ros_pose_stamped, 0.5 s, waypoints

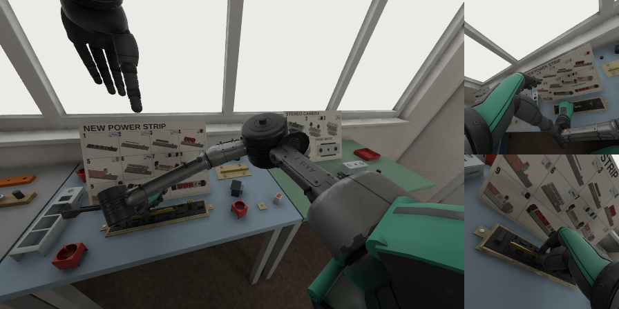R 538 -38 49, 5 -7 -100, 92 -39 8, 0, tips 15 42 124, 16 54 126, 6 44 66, -10 41 60, -21 40 54. L 492 -73 425, 0 0 -100, -100 0 0, 96, tips 15 12 123, 21 -106 124, 4 -106 125, -13 -107 122, -28 -104 102. Base. Camera 144 -52 509, 66 -51 -55, -57 -82 9
right_pose: {position: {x: 0.5381, y: -0.0376, z: 0.0489}, orientation: {x: 0.834, y: 0.551, z: 0.004, w: 0.042}}
right_gripper: {position: 0.0000}
right_thumb: {thumb_x: 0.0149, thumb_y: 0.0418, thumb_z: 0.1245}
right_index: {index_x: 0.0162, index_y: 0.0541, index_z: 0.1259}
right_middle: {middle_x: 0.0064, middle_y: 0.0439, middle_z: 0.0662}
right_ring: {ring_x: -0.0102, ring_y: 0.0410, ring_z: 0.0596}
right_little: {little_x: -0.0213, little_y: 0.0402, little_z: 0.0541}
left_pose: {position: {x: 0.4918, y: -0.0731, z: 0.4245}, orientation: {x: 0.707, y: -0.707, z: -0.001, w: 0.001}}
left_gripper: {position: 0.0960}
left_thumb: {thumb_x: 0.0151, thumb_y: 0.0120, thumb_z: 0.1231}
left_index: {index_x: 0.0211, index_y: -0.1057, index_z: 0.1242}
left_middle: {middle_x: 0.0040, middle_y: -0.1062, middle_z: 0.1253}
left_ring: {ring_x: -0.0125, ring_y: -0.1069, ring_z: 0.1216}
left_little: {little_x: -0.0281, little_y: -0.1044, little_z: 0.1022}
base: {forward: 0.0000, left: 0.0000, turn_left: 0.000}

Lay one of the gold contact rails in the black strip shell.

right_pose: {position: {x: 0.5350, y: -0.0460, z: 0.0438}, orientation: {x: 0.834, y: 0.549, z: 0.011, w: 0.051}}
right_thumb: {thumb_x: 0.0158, thumb_y: 0.0482, thumb_z: 0.1226}
right_index: {index_x: 0.0172, index_y: 0.0478, index_z: 0.1239}
right_middle: {middle_x: 0.0064, middle_y: 0.0439, middle_z: 0.0661}
right_ring: {ring_x: -0.0104, ring_y: 0.0413, ring_z: 0.0591}
right_little: {little_x: -0.0207, little_y: 0.0398, little_z: 0.0545}
left_pose: {position: {x: 0.4912, y: -0.0735, z: 0.4255}, orientation: {x: 0.707, y: -0.707, z: 0.000, w: 0.000}}
base: {forward: 0.0000, left: -0.0002, turn_left: 0.000}
